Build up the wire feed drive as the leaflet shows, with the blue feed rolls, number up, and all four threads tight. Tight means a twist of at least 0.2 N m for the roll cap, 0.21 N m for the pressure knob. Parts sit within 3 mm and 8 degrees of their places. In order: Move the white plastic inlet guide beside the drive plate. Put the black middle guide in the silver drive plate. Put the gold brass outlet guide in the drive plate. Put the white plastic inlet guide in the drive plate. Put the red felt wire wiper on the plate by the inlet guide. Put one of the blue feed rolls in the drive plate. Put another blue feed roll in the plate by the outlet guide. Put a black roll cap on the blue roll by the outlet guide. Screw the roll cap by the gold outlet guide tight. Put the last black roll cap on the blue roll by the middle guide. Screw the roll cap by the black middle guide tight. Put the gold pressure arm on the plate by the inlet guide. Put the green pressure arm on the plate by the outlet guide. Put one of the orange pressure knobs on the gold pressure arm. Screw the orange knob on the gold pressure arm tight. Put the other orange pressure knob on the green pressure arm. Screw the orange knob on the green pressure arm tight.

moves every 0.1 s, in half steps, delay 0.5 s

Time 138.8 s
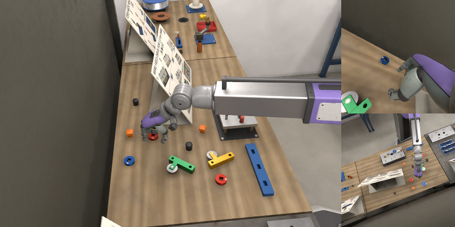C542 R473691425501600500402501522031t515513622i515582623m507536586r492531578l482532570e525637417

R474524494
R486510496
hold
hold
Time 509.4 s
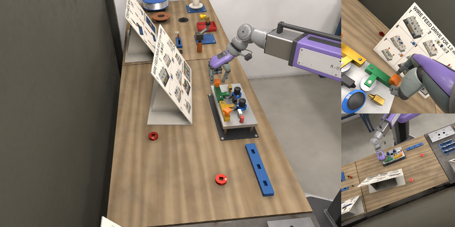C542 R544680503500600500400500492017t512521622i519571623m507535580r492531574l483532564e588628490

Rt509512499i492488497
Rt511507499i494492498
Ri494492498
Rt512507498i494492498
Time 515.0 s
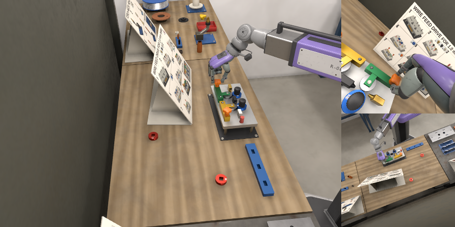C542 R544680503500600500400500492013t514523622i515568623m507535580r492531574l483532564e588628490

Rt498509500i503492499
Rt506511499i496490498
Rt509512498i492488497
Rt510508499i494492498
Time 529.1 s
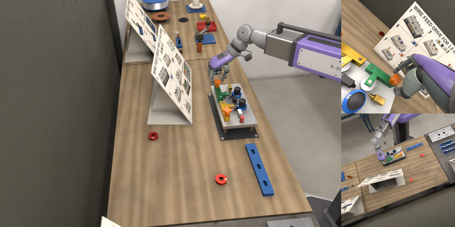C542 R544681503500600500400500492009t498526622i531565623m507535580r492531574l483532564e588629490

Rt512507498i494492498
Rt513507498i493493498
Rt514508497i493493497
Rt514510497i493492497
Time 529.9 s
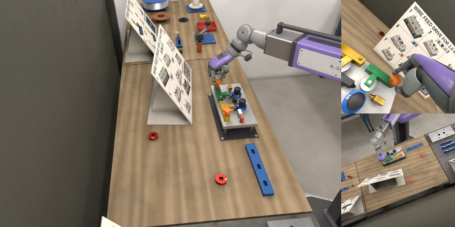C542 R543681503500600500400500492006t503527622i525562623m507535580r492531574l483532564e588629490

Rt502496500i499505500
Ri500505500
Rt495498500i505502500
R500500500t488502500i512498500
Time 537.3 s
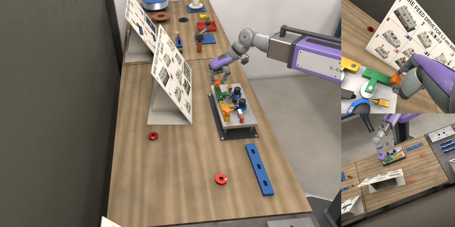C542 R544681503500600500401500515007t511526621i516565623m507533570r492528565l483531557e589629485

R502498501500504500500
R502498501500506500500t514536483
hold
R502498501501504498500
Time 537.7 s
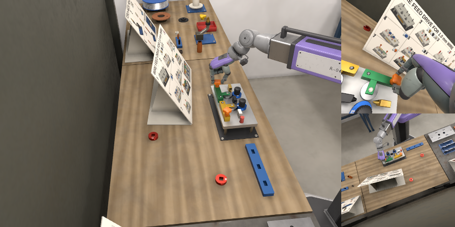C542 R544681503500600500402500520007t510527621i517565623m507533570r492528565l483531557e590629483

R502498501501504498500
R502498501500506500500t515536482
hold
R502498501500506500500
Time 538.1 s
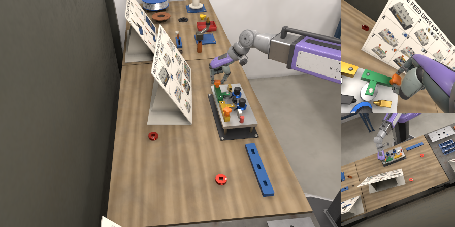C542 R544681503500600500403500522007t510527621i517565623m507533570r492528565l483531557e590629483

hold
R501498498500506500500
R500498500500500500500t515537482i505465486
hold
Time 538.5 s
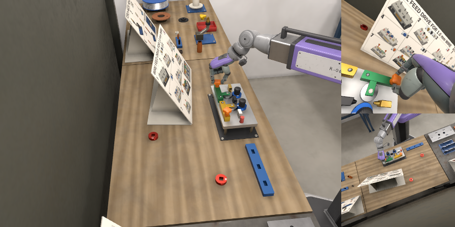C542 R544681503500600500403500524007t511526621i517565623m507533570r492528565l483531557e589629482

hold
hold
Rt516537481
hold
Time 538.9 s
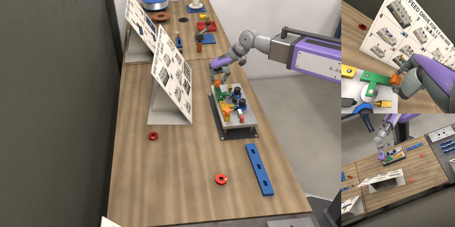C542 R544681503500600500403500526007t511526621i517565623m507533570r492528565l483531557e589629482

hold
hold
hold
hold
hold
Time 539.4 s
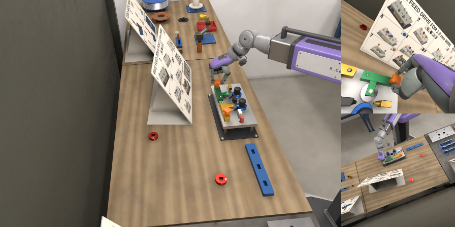C542 R544681503500600500403500525007t513526622i517565623m507533570r492528565l483531557e589629482

Rt509520493i501482495r500500499
Rt500501500i501500500r500500499l500500499
Rt500499500i500501500r499500500l500500499
Rr499500500l500500501
R501500498t502500500i499500500r501500500l500500501
Rt501500500i500501500r501500500
Rt501496499i500504500m500500501l500500501
Rt502494500i500509500m500502505r499501505l500499505
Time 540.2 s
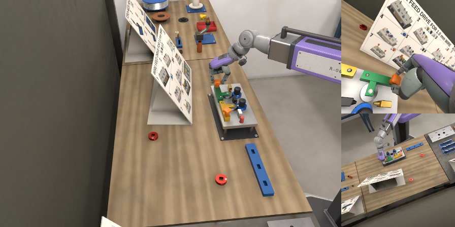C542 R544681503500600500403500525011t512524622i517567623m507533570r492528565l483531556e589629482

Rt502493500i499510500m500502508r499501506l500500509
Ri499506500m499502512l500500506
Rt501499500m499501507r500501503l499502508
Rr500501503
Rm500501503r500501503l500501505
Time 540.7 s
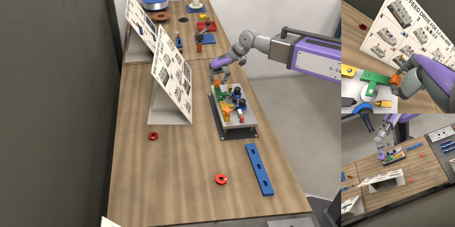C542 R544681503500600500403500526015t513522622i516570623m507533570r493528566l483531557e589629482

Rr499501503l500501502
Rm500501503r499501503l500501502
Rm500501502
Rm500501502
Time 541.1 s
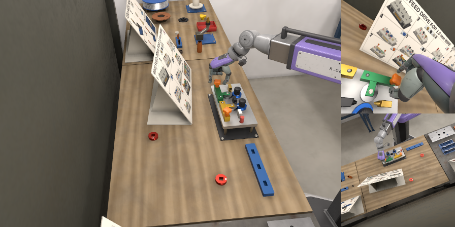C542 R544681503500600500403500526025t515516622i515578623m506535582r492530573l482531566e589629482

Rm500500502l501500501
hold
hold
hold
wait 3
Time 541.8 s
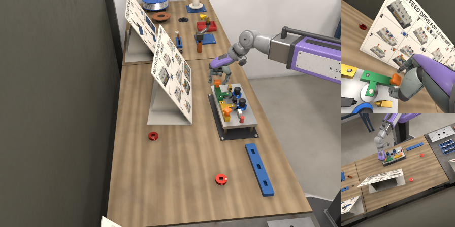C542 R544681503500600500403500526025t515517622i515578623m506536587r491532578l482532571e589629482

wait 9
R501490498
R501478498
R501464498
R500454500t500494500i500506499
R502442504t500491500i500509499
R508436510t500488500i500512499
R516434516t500489500i500511498
R520436521t500492500
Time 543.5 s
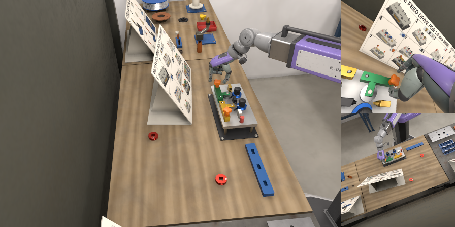C542 R544678503500600500403500526025t515517622i515578623m506536587r491532578l482532571e589626482

R521436524i500504499
R522436525
R522436525
R520438521
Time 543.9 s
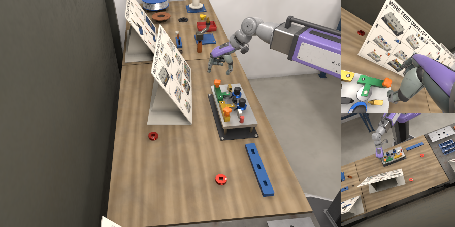C542 R545665505500600500403500526044t515505622i515591622m506536587r491532578l482532571e591616483

R518446520
R515454518
R512466514
R508478510
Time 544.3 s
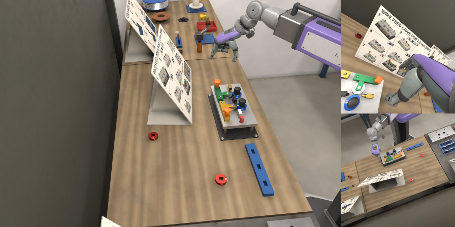C542 R549653509500600500403500526050t515501622i515595621m506536587r491532578l482532571e594606488

R505488503
hold
hold
hold
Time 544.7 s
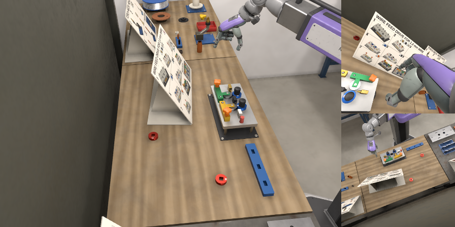C542 R553643513500600500403500526050t515501622i515595621m506536587r491532578l482532571e596598491

hold
hold
hold
hold
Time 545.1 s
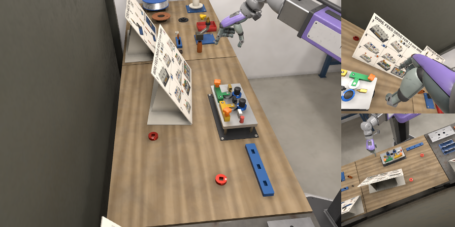C542 R553642514500600500403500526050t515501622i515595621m506536587r491532578l482532571e597597492

hold
hold
hold
hold
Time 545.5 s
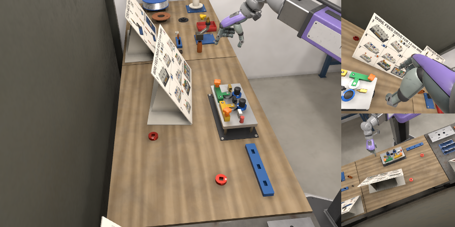C542 R553642514500600500403500526050t515501622i515595621m506536587r491532578l482532571e597597492

hold
hold
hold
hold
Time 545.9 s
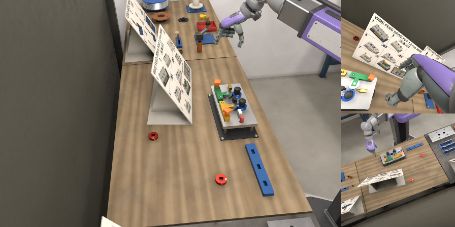C542 R553642514500600500403500526050t515501622i515595621m506536587r491532578l482532571e597597492

done
